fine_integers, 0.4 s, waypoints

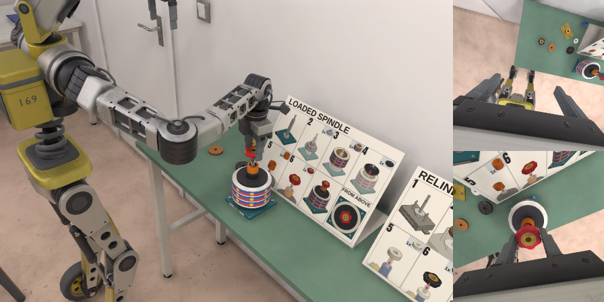R 408 -456 199, 0 0 -100, -21 -98 0, 47. L 404 -12 471, 0 0 -100, 0 -100 0, 110. Base. Camera -264 -1153 893, 51 63 -58, 78 -63 0
40811,-45605,19928,-31240,3313,47,4660,40390,-1234,47084,31407,24,17,11000,0,0,0

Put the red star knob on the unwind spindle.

40742,-45543,19571,-31251,3316,21,3668,40372,-1231,47089,31408,23,18,11000,0,2,0
